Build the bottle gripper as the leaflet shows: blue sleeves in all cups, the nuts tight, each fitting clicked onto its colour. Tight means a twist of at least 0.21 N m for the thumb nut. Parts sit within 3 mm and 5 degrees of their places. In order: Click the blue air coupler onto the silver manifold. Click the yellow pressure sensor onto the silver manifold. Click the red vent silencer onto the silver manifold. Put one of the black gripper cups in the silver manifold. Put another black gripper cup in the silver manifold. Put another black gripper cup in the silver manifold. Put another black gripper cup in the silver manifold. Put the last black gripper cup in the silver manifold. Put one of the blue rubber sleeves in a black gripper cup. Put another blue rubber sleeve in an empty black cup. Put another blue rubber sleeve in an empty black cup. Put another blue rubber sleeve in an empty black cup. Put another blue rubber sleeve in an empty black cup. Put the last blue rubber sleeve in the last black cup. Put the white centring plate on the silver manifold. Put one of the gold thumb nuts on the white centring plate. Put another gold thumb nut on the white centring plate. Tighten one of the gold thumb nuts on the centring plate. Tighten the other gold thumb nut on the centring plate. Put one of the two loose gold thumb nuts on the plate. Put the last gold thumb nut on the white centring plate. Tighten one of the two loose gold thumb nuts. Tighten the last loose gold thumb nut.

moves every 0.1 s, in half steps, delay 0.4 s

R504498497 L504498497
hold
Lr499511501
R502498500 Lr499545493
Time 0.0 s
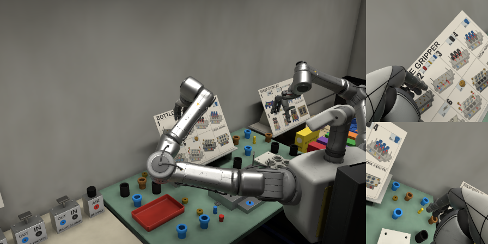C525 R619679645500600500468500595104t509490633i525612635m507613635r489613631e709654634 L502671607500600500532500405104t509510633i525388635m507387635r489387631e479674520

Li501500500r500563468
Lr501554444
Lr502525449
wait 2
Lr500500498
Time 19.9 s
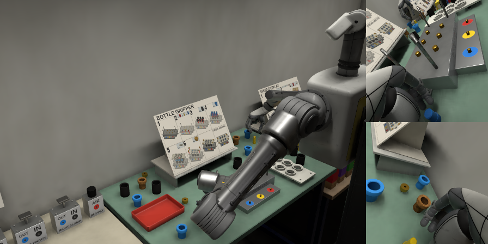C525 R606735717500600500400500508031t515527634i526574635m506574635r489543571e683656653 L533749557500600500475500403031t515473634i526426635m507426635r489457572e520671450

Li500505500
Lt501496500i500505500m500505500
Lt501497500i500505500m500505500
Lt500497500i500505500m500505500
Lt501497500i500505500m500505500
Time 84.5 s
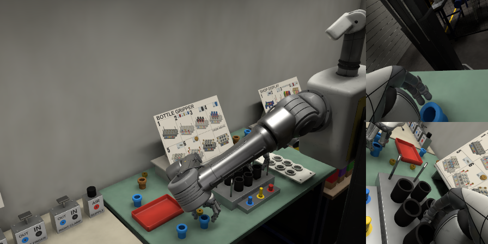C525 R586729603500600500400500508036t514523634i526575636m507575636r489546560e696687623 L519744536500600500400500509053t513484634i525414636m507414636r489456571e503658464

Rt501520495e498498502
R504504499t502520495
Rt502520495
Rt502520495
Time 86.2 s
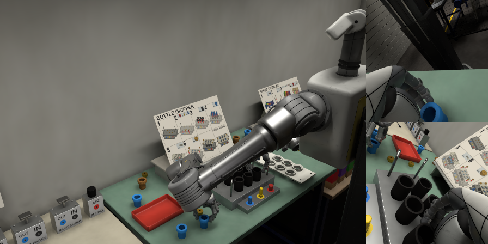C525 R585729603500600500401500512048t513517634i526581636m507581636r489546561e696688621 L519744536500600500400500509037t514477634i525424636m506424636r489456571e503658464

R507456588e512434567 L509464503t500495499i500503500r500500497
R508474598e520436556 L519454505500502500500t500495499i500503500r500499497
R509490602e523444543 L538444513
R509502602500498502500 L558436522500502500500
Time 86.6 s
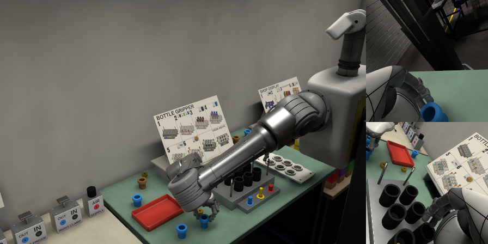C525 R586715612500600500401500512054t513515634i526586636m507586636r489544570e695680631 L519742536500600500400500509033t514475634i526425635m507425635r489456567e503656463

R509512602 L571436532500502500500t500495499i499503499m500504499r500499499
R511520601 L577442541500504500500
R509524600 L578448549
R508530598 L579454555500502498500t500495499i500502500
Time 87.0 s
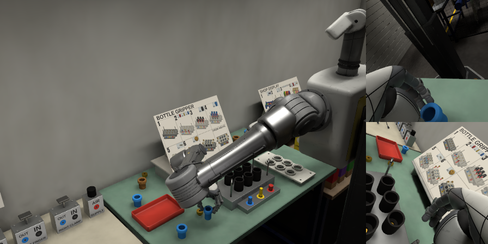C525 R587712634500600500401500511054t513516634i526586636m507586636r489544571e700667641 L527731539500600500400500510032t515474634i526426636m507426635r489455564e501653463

R508534594502500500500 L578460559500502498500t499495499m500502499
R508538592 L576464565500502498500t499495499
R507542588 L573468570500502498500t499495499
R508546584500498500500 L570474575500504498500t499495499i500503499
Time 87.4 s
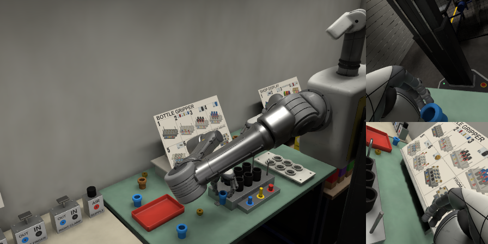C525 R589718655500600500401500510054t513516634i526586636m507586636r489544571e701660646 L543719549499600500401499512030t515474634i525427635m507427635r489455564e500656472

R507544572 L564480579t499495499
R504538554 L559484584502502500500t499495499
R503526532502500502500 L553490587t499495500i500502500m500503500
L547496586502502500500t499495499
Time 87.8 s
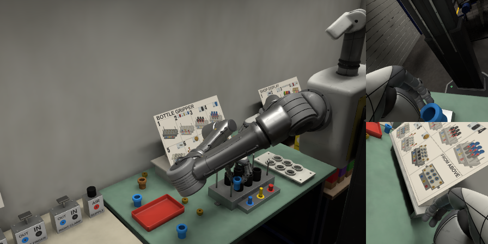C525 R590728675500600499400501509054t513516634i526586636m507586636r489544571e697656649 L559713564500600499401500514030t515473634i525427635m507427635r489455564e502662492

R502498500 L538502577502502500500t499495499
L526508563502504500500t499494499i500503500m500504499
L512508541t499494499
L502504516t499494499
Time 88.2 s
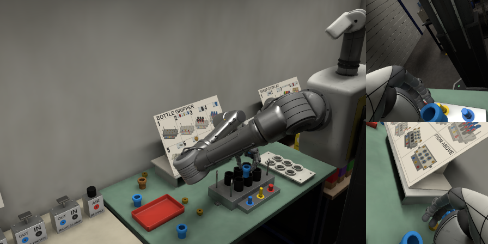C525 R591734684500600499400500509054t513516634i526586636m507586636r489544571e693657650 L570711584500600499401500516030t515473634i526427635m507427635r489455564e508666514

Lt499494499i499503499
Lt499494499
L499498496502500500500t499494499m500503499
Lt499494499
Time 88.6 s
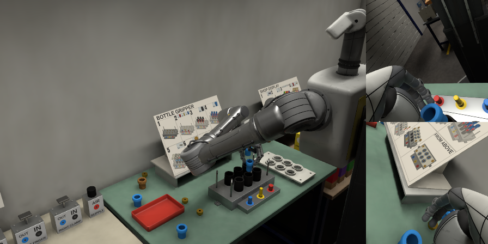C525 R591734684500600500400500509054t513516634i526586636m507586636r489544571e693657650 L574713594500600499402500518029t515473634i526428636m507427636r489455564e512666524

Lt499494499
R497498496 L497500496t499494499
R497498494 Lt499494499
Lt499494499
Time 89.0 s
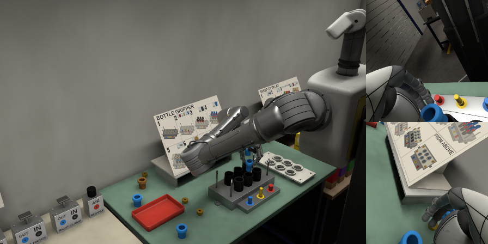C525 R591733684500600500400500509054t513516634i526586636m507586636r489544571e693657650 L574713594500600500402500517029t515473634i525428635m507428635r489455564e512667524

Lt498494499
Lt498494499
R502500498 Lt498494499
R501514496 L500508498t498494499
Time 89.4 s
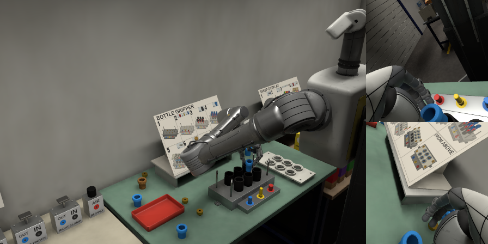C525 R590734683500600500400500509054t513516634i526586636m507586636r489544571e693657650 L574713594500600500402500517029t515473634i525428635m507428635r489455564e512667524

R499530494 L499518496t498494499
R499538494 L499518496t498494498
R499536494 L499514496t498494498
R499528494 L502514498t498494498
R501518496 L502518498t498495499
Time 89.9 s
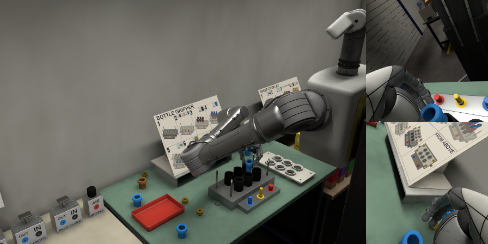C525 R591736683500600500400500509054t513516634i526586636m507586636r489544571e692659649 L574714594500600500402500518029t515473634i525428635m507428635r489455564e512667523

L501524496t498495499
L499528496t498495499
R499498496 L500526498t498494499i500502500
L500524498t498494499
